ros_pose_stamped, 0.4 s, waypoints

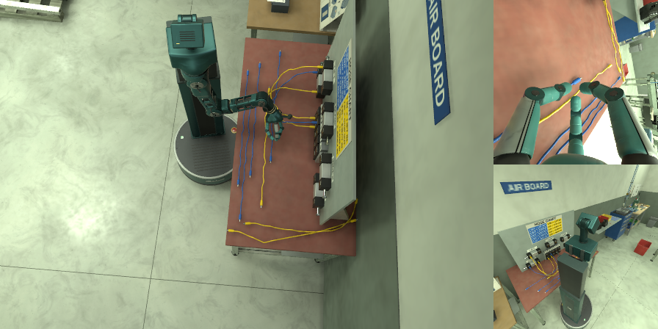R 273 375 100, 79 0 -62, 32 -86 40, 16, tips 0 -17 152, 14 8 153, -14 8 153. Base. Camera 1028 38 2122, -29 7 -95, 15 99 3
pose: {position: {x: 0.2727, y: 0.3753, z: 0.1001}, orientation: {x: 0.868, y: 0.237, z: 0.422, w: 0.114}}
gripper: {position: 0.0164}
thumb: {thumb_x: 0.0000, thumb_y: -0.0167, thumb_z: 0.1524}
index: {index_x: 0.0140, index_y: 0.0081, index_z: 0.1526}
middle: {middle_x: -0.0143, middle_y: 0.0083, middle_z: 0.1528}
base: {forward: 0.0000, left: 0.0000, turn_left: 0.000}

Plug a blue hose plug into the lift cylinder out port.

pose: {position: {x: 0.3171, y: 0.3472, z: 0.0452}, orientation: {x: 0.889, y: 0.122, z: 0.408, w: 0.167}}
gripper: {position: 0.0167}
thumb: {thumb_x: 0.0000, thumb_y: -0.0157, thumb_z: 0.1524}
index: {index_x: 0.0133, index_y: 0.0077, index_z: 0.1524}
middle: {middle_x: -0.0133, middle_y: 0.0083, middle_z: 0.1528}
base: {forward: 0.0001, left: 0.0000, turn_left: 0.001}
